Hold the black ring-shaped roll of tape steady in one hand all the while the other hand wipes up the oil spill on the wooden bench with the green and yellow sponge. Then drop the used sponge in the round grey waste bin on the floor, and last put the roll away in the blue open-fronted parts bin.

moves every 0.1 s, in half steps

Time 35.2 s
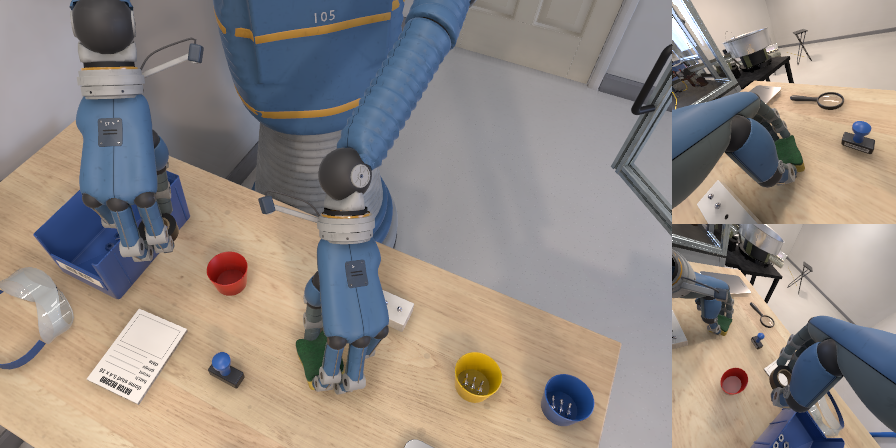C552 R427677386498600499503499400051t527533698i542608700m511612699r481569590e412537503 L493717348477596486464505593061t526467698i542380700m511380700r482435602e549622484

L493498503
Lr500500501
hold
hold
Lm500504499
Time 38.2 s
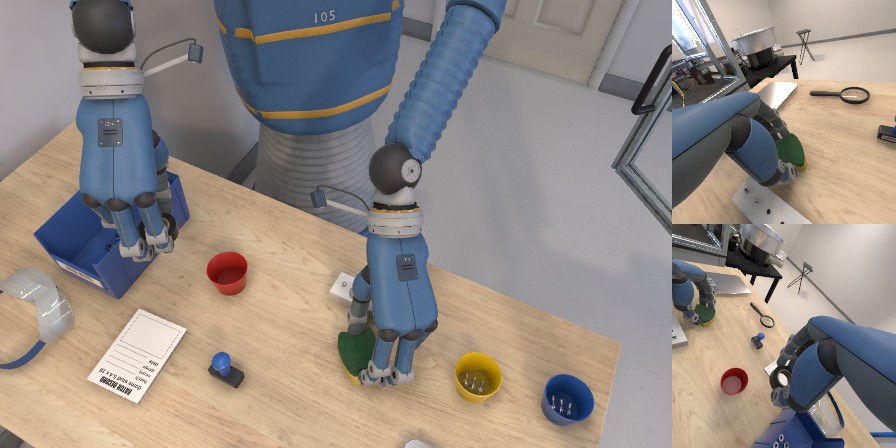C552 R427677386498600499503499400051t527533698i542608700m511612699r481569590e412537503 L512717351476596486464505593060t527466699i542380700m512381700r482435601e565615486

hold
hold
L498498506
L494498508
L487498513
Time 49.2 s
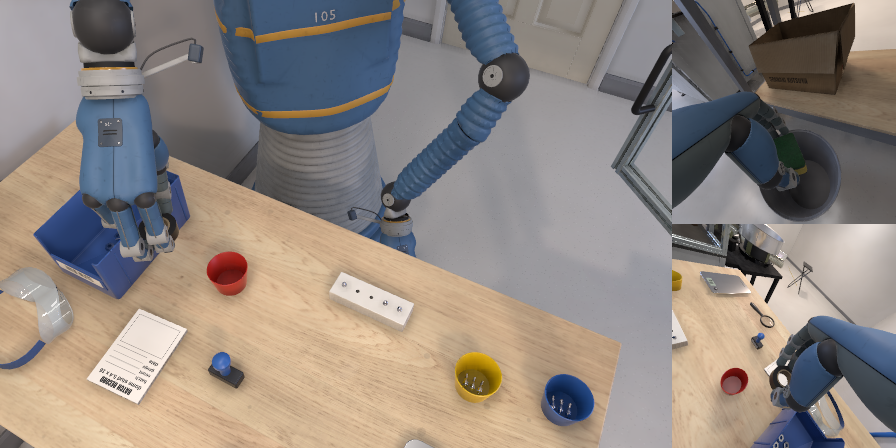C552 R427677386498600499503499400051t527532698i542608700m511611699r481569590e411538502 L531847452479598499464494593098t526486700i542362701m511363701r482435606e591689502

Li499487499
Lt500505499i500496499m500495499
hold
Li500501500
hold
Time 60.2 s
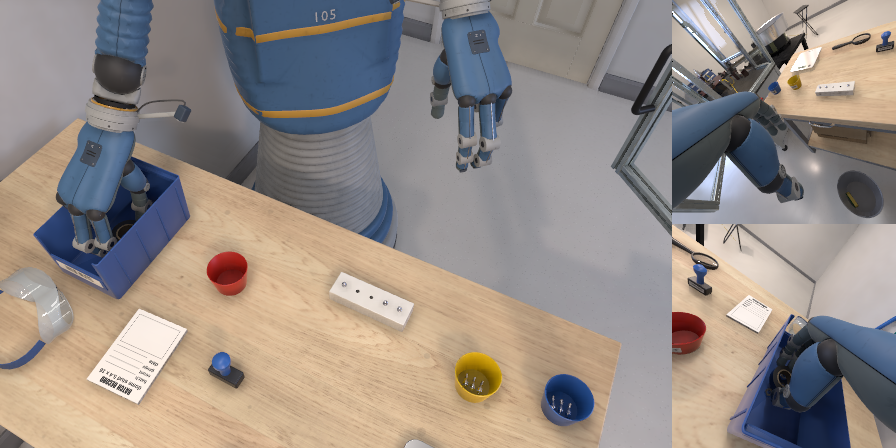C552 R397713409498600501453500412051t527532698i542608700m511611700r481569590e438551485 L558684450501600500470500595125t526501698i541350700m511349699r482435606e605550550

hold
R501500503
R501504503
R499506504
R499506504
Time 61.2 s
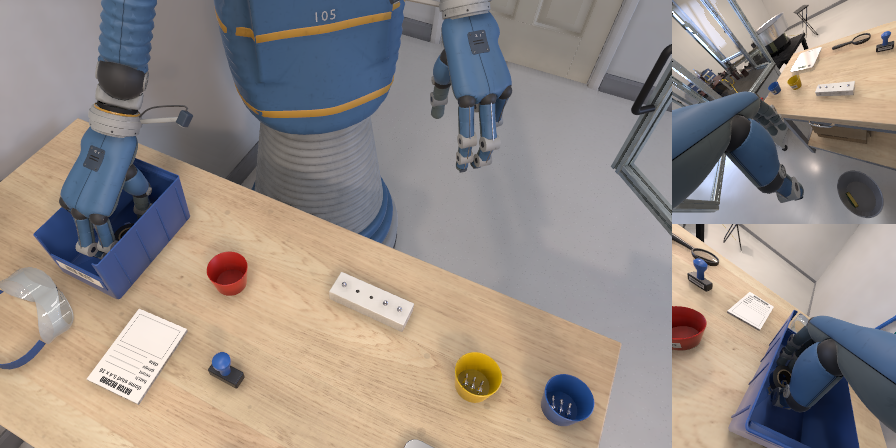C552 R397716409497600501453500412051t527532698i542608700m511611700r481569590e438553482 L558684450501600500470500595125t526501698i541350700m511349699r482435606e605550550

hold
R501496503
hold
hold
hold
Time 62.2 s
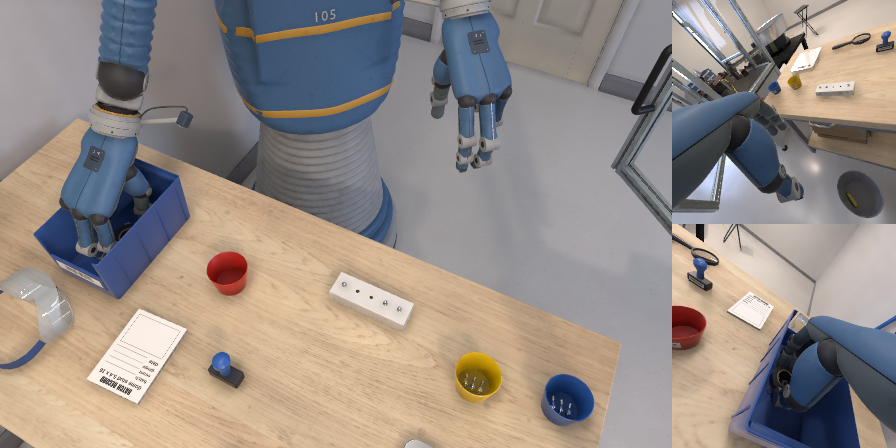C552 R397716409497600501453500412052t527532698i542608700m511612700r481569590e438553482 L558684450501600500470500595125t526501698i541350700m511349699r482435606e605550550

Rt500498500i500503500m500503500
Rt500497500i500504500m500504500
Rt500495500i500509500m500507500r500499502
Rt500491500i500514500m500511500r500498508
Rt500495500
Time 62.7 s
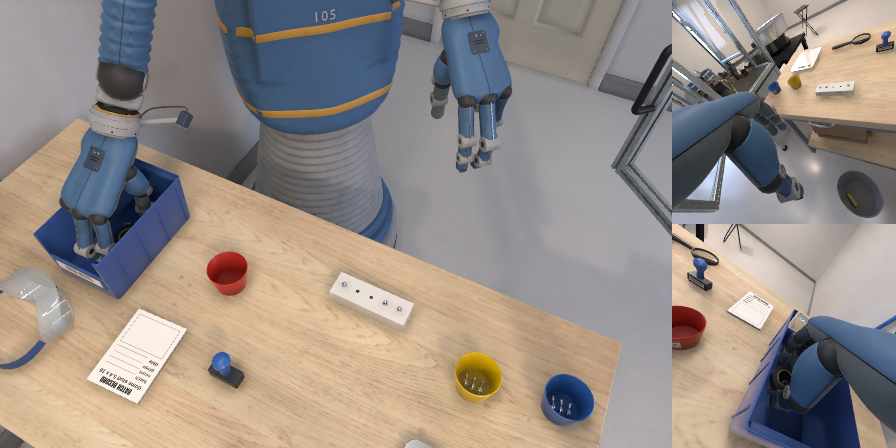C552 R397716409498600501453500412067t527526699i542618700m511620700r481568592e438553482 L558684450501600500470500595125t526501698i541350700m511349699r482435606e605550550

Rt500498500r501499509
Rr501498508
Rr501498507
Rt500501500r500498505
hold
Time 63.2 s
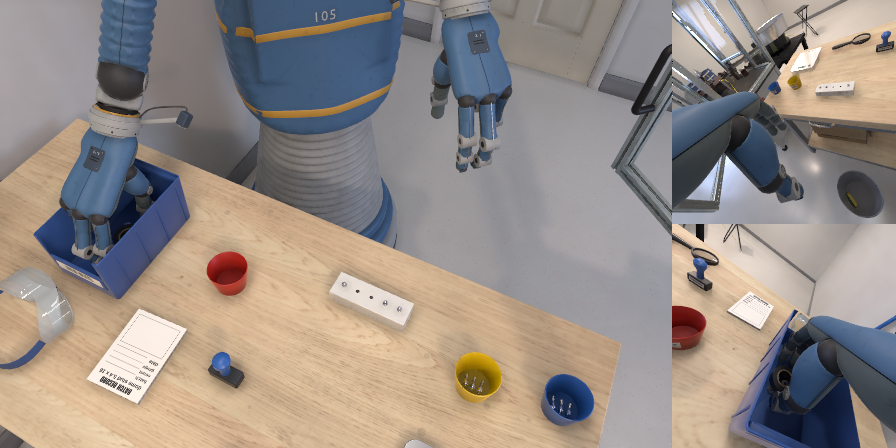C552 R397716409498600501453500412075t527523698i542625700m511625700r482565605e438553482 L558684450501600500470500595125t526501698i541350700m511349699r482435606e605550550

hold
Rr500500501
hold
hold
R502488504
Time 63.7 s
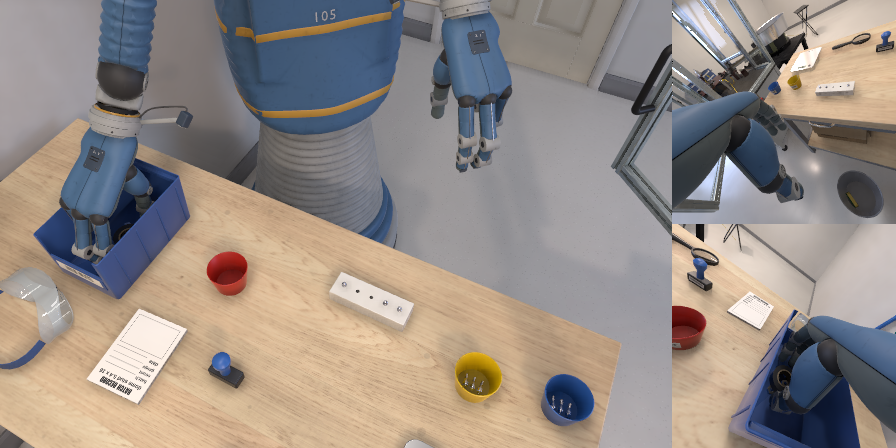C552 R397716409498600501453500412075t527524698i542625700m511625700r482565607e438553482 L558684450501600500470500595125t526501698i541350700m511349699r482435606e605550550

R502480504
R502466504
R499456504
R499446504
R501440503
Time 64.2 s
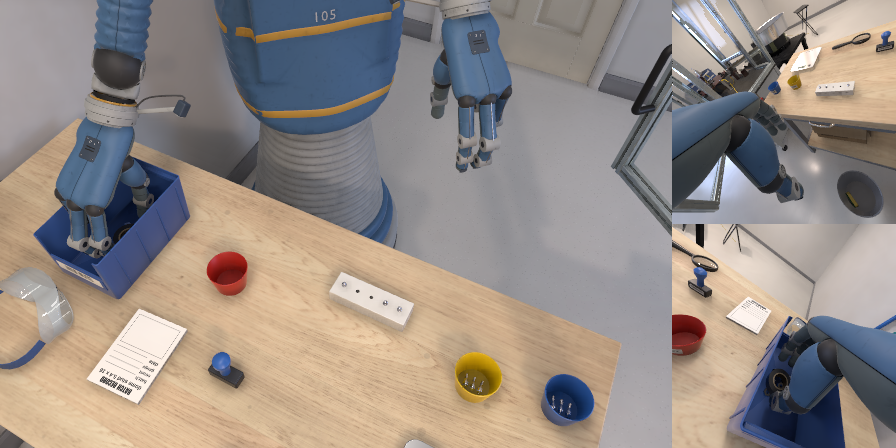C552 R397709410497600501453500412075t527524698i542625700m511625700r482565607e437548488 L558684450501600500470500595125t526501698i541350700m511349699r482435606e605550550

R501438503
R501436503
R501434503
R501432503
R501432503
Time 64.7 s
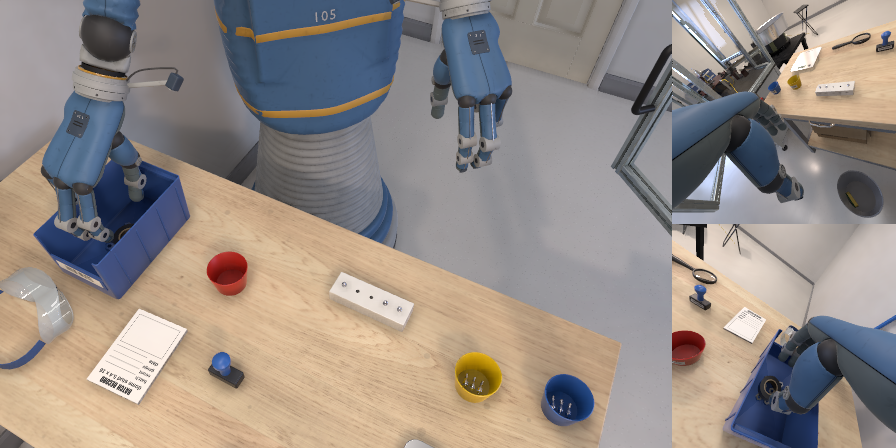C552 R397695410497600501453500412075t527524698i542625700m511625700r482565607e436541501 L558684450501600500470500595125t526501698i541350700m511349699r482435606e605550550

R502432501
R502436501
R502440501500498500500
R504444501500494500500
R511448498498488499500
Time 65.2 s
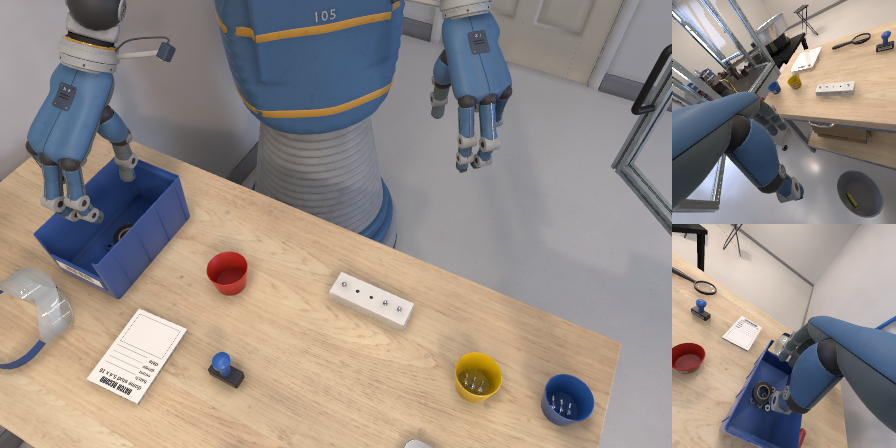C552 R397682410497600501454499411075t527524698i542625700m511625700r482565607e434535512 L558684450501600500470500595125t526501698i541350700m511349699r482435606e605550549

R523450494498484499500
R534454492500482500500
R544454489500484500500
R552458487500484500500
R552462487498486499500
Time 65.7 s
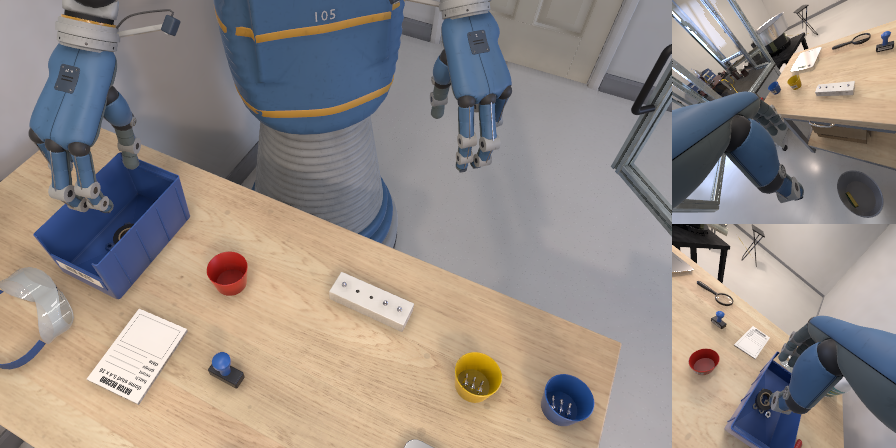C552 R405672407497600500465499406075t527524698i542625700m511625700r482565607e429531521 L558684450501600500470500595125t526501698i541350700m511349699r482435606e605550549

R551468486498486499500
R540476491499490497500
R531484494499492497500
R516490498
hold
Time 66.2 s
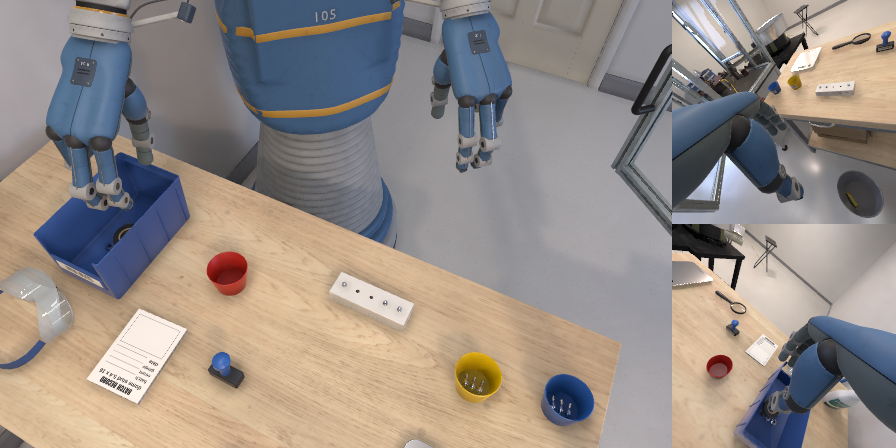C552 R414667405497600500473499404075t527524698i542625700m511625700r482565607e428530523 L558684450501600500470500595125t526501698i541350700m511349699r482435606e605550549

hold
hold
hold
hold
hold
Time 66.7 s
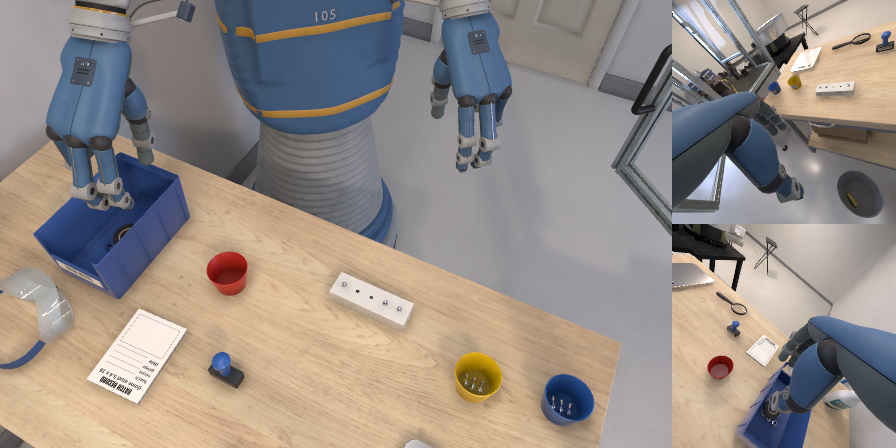C552 R414667405498600500473499404075t527524698i542625700m511625700r482565607e427530523 L558684450501600500470500595125t526501698i541350700m511349699r482435606e605550550

hold
hold
hold
hold
hold
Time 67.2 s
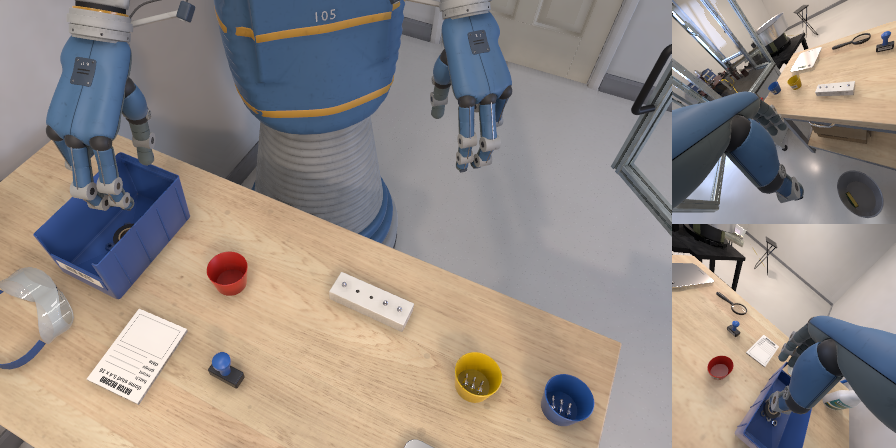C552 R414667405498600500473499404075t527524698i542625700m511625700r482565607e427530523 L558684450501600500470500595125t526501698i541350700m511349699r482435606e605550550

hold
hold
hold
hold
hold
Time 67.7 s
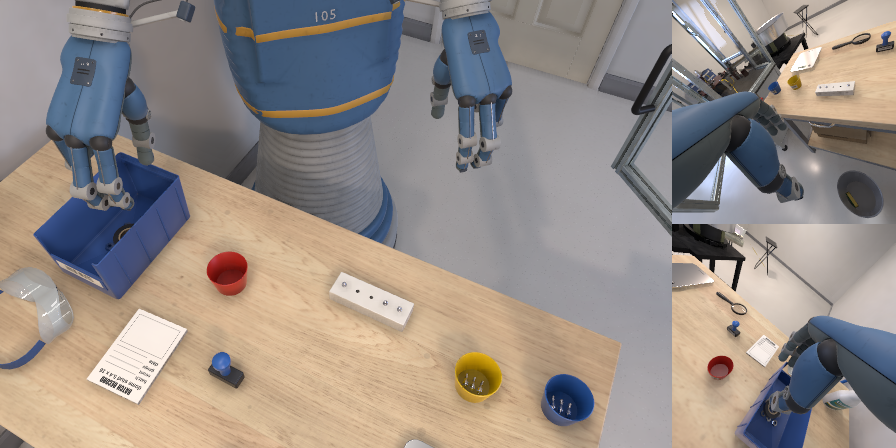C552 R414667405498600500473499404075t527524698i542625700m511625700r482565607e427530523 L558684450501600500470500595125t526501698i541350700m511349699r482435606e605550550

done
